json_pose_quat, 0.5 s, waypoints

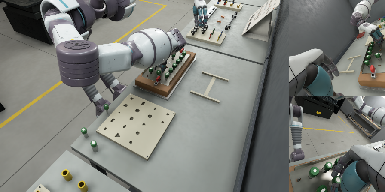R 508 65 934, 0 2 -100, -64 77 2, 14, tips 22 39 153, 33 72 155, 9 73 154. L 523 484 1028, 29 -29 -91, -64 65 -41, 50, tips 21 -23 154, 30 -93 154, 6 -93 154. Base. Camera 925 -699 1567, -41 57 -71, 82 58 0
{"right": {"position": [0.508, 0.065, 0.934], "rotation": [0.003, -0.341, 0.940, 0.009], "gripper": 0.014, "thumb": [0.022, 0.039, 0.153], "index": [0.033, 0.072, 0.155], "middle": [0.009, 0.073, 0.154]}, "left": {"position": [0.523, 0.484, 1.028], "rotation": [0.082, -0.371, 0.905, -0.193], "gripper": 0.050, "thumb": [0.021, -0.023, 0.154], "index": [0.030, -0.093, 0.154], "middle": [0.006, -0.093, 0.154]}, "base": [0.000, 0.000, 0.000]}

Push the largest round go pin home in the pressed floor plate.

{"right": {"position": [0.508, 0.065, 0.931], "gripper": 0.018, "thumb": [0.022, 0.036, 0.153], "index": [0.034, 0.073, 0.155], "middle": [0.009, 0.075, 0.155]}, "left": {"position": [0.523, 0.484, 1.029], "gripper": 0.049}}
